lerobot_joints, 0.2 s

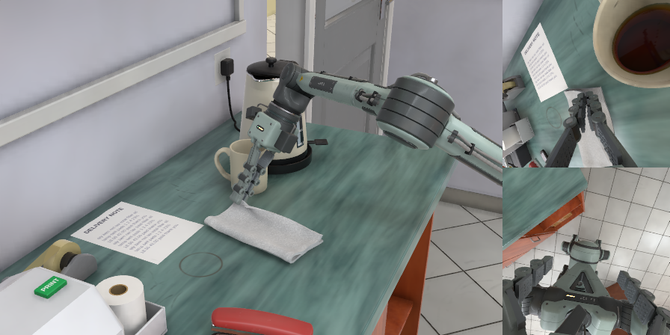R joints 153 15 -98 88 -29 102 -105, 332 27 259, 0 0 -100, 0 -100 0, 116. L joints -4 124 -7 92 94 -82 29, 432 661 44, -5 50 -86, 44 -76 -47, 3. Torso joints 216. Camera -591 962 614, 86 -27 -43, -30 -95 -1
{"right_j1.pos": 153.3, "right_j2.pos": 15.3, "right_j3.pos": -98.2, "right_j4.pos": 87.9, "right_j5.pos": -29.3, "right_j6.pos": 101.5, "right_j7.pos": -105.4, "right_grip.pos": 100, "left_j1.pos": -3.5, "left_j2.pos": 124.3, "left_j3.pos": -7.5, "left_j4.pos": 91.8, "left_j5.pos": 94.0, "left_j6.pos": -82.3, "left_j7.pos": 29.2, "left_grip.pos": 3, "t1.pos": 215.5}

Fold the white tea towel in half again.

{"right_j1.pos": 153.2, "right_j2.pos": 15.4, "right_j3.pos": -98.2, "right_j4.pos": 87.9, "right_j5.pos": -29.3, "right_j6.pos": 101.5, "right_j7.pos": -105.4, "right_grip.pos": 100, "left_j1.pos": -5.8, "left_j2.pos": 124.4, "left_j3.pos": -6.5, "left_j4.pos": 92.6, "left_j5.pos": 92.9, "left_j6.pos": -81.4, "left_j7.pos": 27.7, "left_grip.pos": 0, "t1.pos": 215.6}
